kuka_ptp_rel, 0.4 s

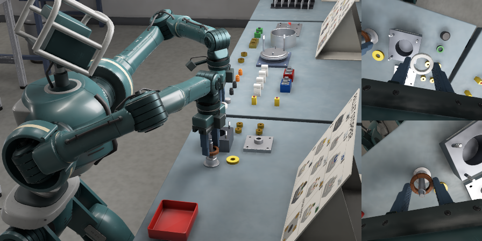R joints 114 -10 -105 75 -61 79 -83, 402 134 58, 0 0 -100, 30 95 0, 46. L joints -44 118 60 112 113 -93 47, 394 298 121, 0 0 -100, -5 100 0, 46. Torso joints 281. Base. Camera 798 -1342 943, -28 84 -46, 96 28 -7

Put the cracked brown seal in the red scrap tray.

R: PTP_REL {A1 2.84, A2 0.27, A3 3.08, A4 -2.37, A5 2.00, A6 4.42, A7 -1.25}
R: GRIP(35.7)
L: GRIP(35.9)
